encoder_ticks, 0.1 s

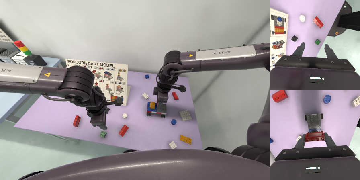R joints 111 44 -122 117 -68 6 84, 419 -189 142, 0 0 -100, -97 25 0, 63. L joints 114 37 -113 135 -71 8 -85, 323 117 180, 0 0 -100, -100 1 0, 70. Torso joints 718. Base. Camera 129 -10 661, 60 -7 -80, -12 -99 0
3308,2552,662,3374,1269,2112,3000,63,3344,2469,763,3583,1242,2136,1082,70,718,0,0,2048

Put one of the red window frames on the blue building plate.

3303,2553,659,3373,1273,2106,2998,50,3350,2592,675,3565,1251,2089,916,79,719,0,0,2048
